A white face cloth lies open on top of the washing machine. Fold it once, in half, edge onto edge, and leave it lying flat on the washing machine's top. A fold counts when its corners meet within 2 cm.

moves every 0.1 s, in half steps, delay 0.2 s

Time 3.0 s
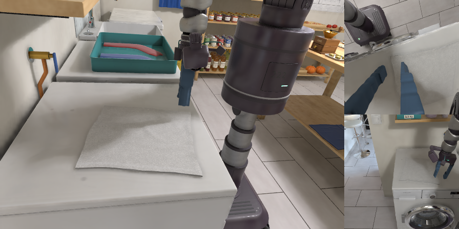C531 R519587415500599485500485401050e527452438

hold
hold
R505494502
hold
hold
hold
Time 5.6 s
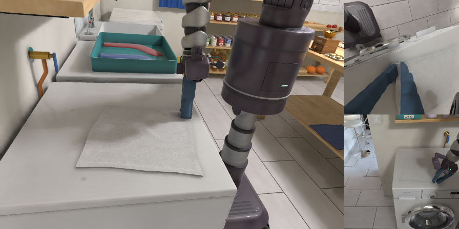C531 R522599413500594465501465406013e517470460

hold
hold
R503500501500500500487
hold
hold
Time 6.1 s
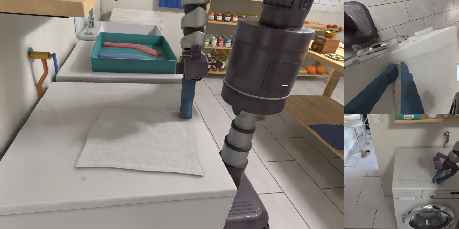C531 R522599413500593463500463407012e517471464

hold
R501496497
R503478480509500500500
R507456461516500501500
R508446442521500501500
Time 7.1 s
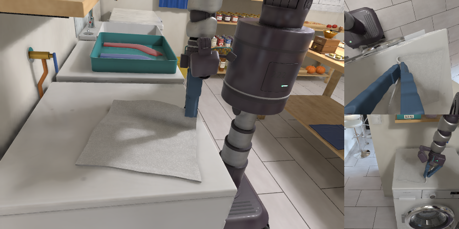C531 R524585392501599485500485401003e535451420

R511486411519500502500
R511494411518498500500
R511504416515498499500
R506508423513500498500e487548444
R500508451508502498500e484536461
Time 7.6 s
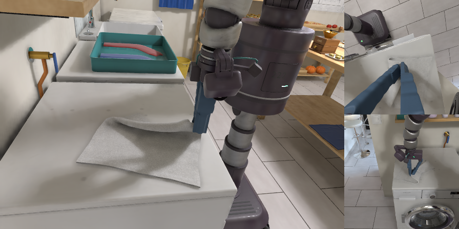C531 R528582367499600507501507400003e552458391

R494506485503502501500
R498506510
hold
hold
R497498508
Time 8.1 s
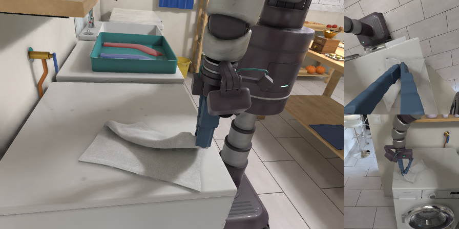C531 R528583360501600510500510400003e549462386

hold
hold
hold
hold
hold
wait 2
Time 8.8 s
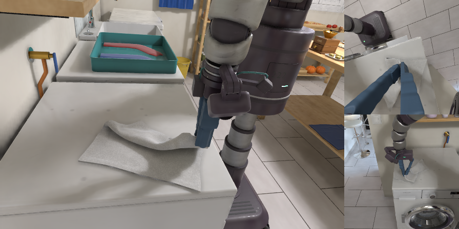C531 R528584360500599511501511401003e549462386

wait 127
R493506474506500504500
R485514445514500509500
R491524439514500511500e523574434
R494528454510500511500
R495528464508500507500
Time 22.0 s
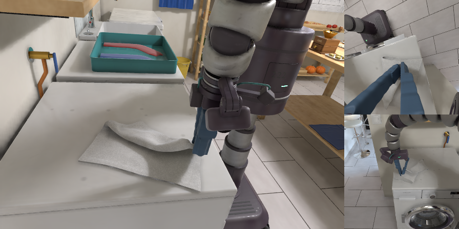C531 R525586351497598520500520402003e552473376

R499526471507500505500
R499522485506500504500
R499520494505500502500
R498520496505500502500
R500518496505500502500
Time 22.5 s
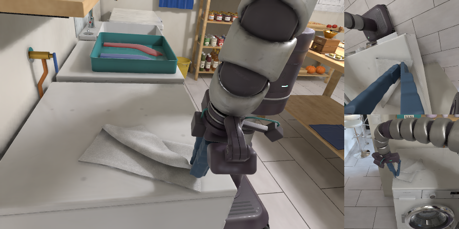C531 R525593344494596527499527404003e555492369

R504516500505500502500
hold
hold
hold
hold
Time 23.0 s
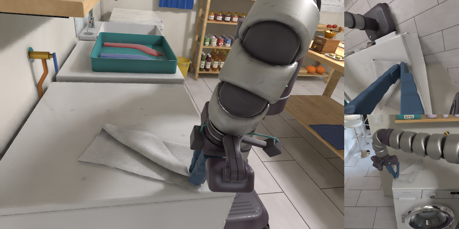C531 R524596343493595531498531405003e556502367

hold
hold
hold
R502496504500500500527
hold
hold
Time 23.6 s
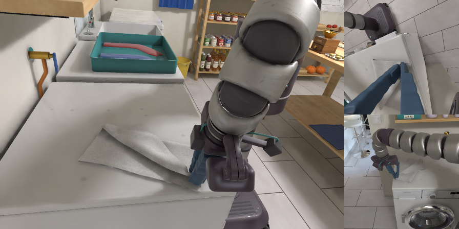C531 R525596343493595531499531405004e556502367

hold
R503496501500502500505
R503484487495512503500e496516505
R503474476488524504505e496508505
R498468479487528505500e503514501
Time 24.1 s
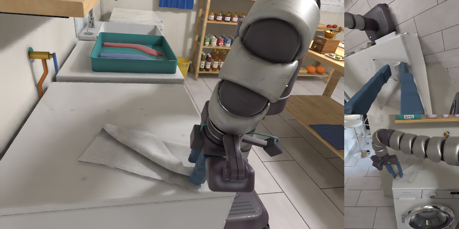C531 R525595342494595529495529404035e556505368

R495474487488524504500e513514504
R495472494489522505505e515492503
R490468503489522505500e519454506
R486468512488524506500e520426508
R484466522488526506505
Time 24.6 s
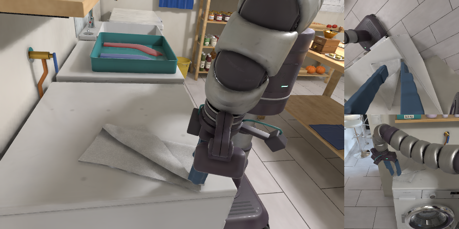C531 R522588337496598519472518406045e558503369

R474466533486528507500
R466468544486530507504
R458470555483532506500
R450476564484532508500
R444480571486530507500e475454565
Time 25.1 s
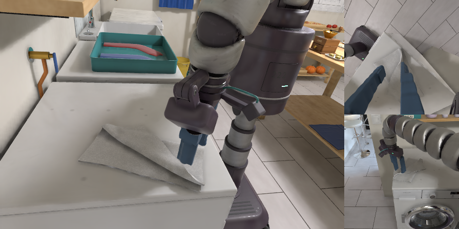C531 R514581347495600506446502416054e559484379

R443486569488528506500e471468562
R450492564488524504500e469478558
R457492551491522505503e461464556
R461496551493518504500e448458556
R450496557490516503500e434462568
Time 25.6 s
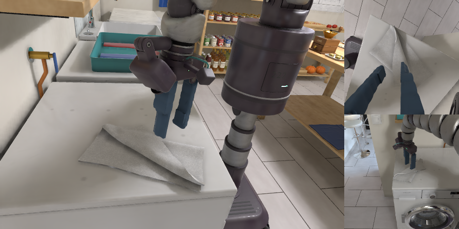C531 R500579364491599496427490433057e551474397

R437500570490516503500e423470578
R435506574494510501500e418480569
R435508571e416484559
R440518567e419494548
R450530561e433510536
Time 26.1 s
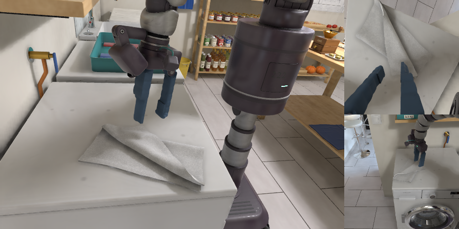C531 R484581380487599492420485442057e533467414

R466524542
hold
hold
hold
R518534504500504500493
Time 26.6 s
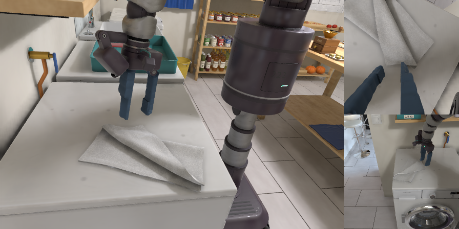C531 R476586388488599491420485442057e524469419

R530566507500508500500
R525558505500508500500
R511530503
R503516505
R502514504
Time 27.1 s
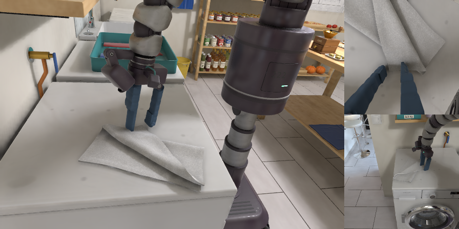C531 R481597389488599492417486445050e525476417

R501508502
hold
hold
R501504502496500505491
R501502502495500507483
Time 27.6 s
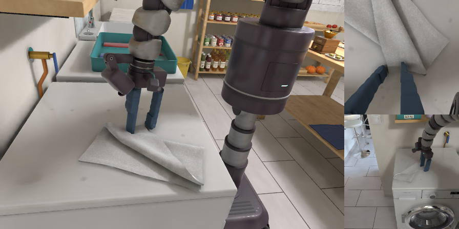C531 R481599389489599493417487445050e524478416

R499502503494500510500
R496502500493500513486e503498523
R498498505491500514500
R504500503491500514493e508498537
R503498501491500514500
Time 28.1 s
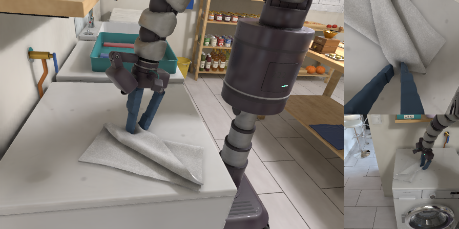C531 R480599389481597488419477446026e526477422

R502500504491498514500
R506500504490498512494
R508498498490500507500
R504500500493500504500
R505500506
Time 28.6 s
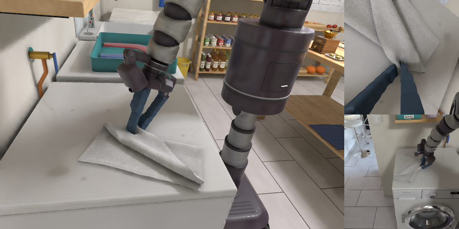C531 R480599388469593481423464448013e528478430

hold
hold
R503500505499502498487
hold
R502498504500500500500
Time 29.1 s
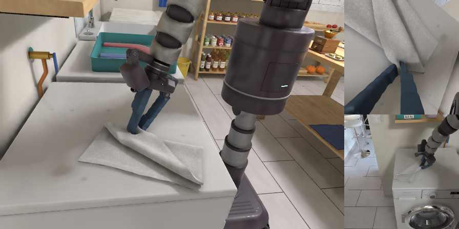C531 R481599389469593479423463449012e528478432

hold
hold
hold
R499496503502498499500
R493474495509492500500
R485448483516484501500e485446454
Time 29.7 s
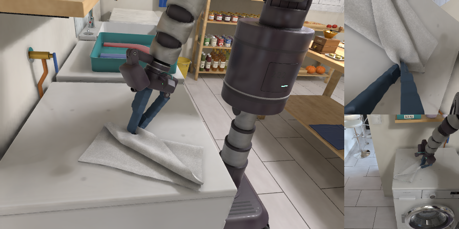C531 R480599389469593479423463448004e527478432

R478434475521478501500e490440436
R473436469524474499500e498452422
R466442456525472501500e512476413
R464452447525474505500
R459468447525476510500
